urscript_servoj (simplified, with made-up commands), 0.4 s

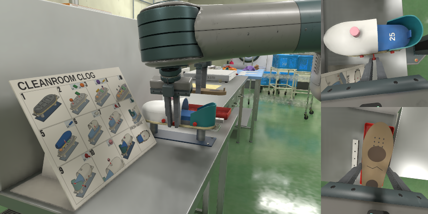R joints 83 58 -82 107 -93 93 -131, 574 -355 126, 0 0 -100, 0 -100 0, 93. L joints 84 41 -92 115 -93 71 -12, 546 113 80, 2 -27 -96, -100 -9 0, 13. Torso joints 728. Base. Camera 255 911 339, 38 -89 -23, -92 -40 1
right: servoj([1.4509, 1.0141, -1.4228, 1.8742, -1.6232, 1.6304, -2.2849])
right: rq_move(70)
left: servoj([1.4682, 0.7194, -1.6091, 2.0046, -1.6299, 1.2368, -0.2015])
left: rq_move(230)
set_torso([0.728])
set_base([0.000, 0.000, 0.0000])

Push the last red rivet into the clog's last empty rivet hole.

right: rq_move(90)
left: servoj([1.4737, 0.6944, -1.6119, 2.0012, -1.6390, 1.2481, -0.1778])
left: rq_move(254)
set_base([0.000, 0.000, -0.0004])
